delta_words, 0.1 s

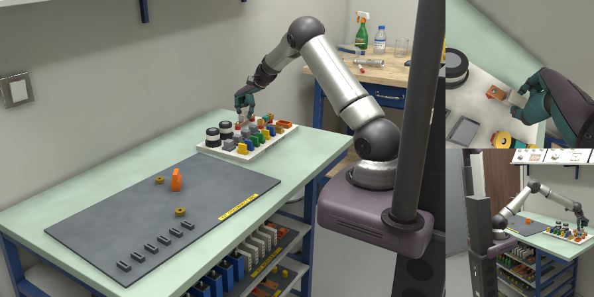R 60 595 1606, 0 100 0, -80 0 60, 12, tips 15 28 124, 15 64 125, 7 45 63, -10 43 56, -22 41 51. Base. Camera 654, -2 41 91, 100 4 0

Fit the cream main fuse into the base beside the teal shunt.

R down 4 close 12t501514496i502487496m500499501r499500500l500500500 B500500500
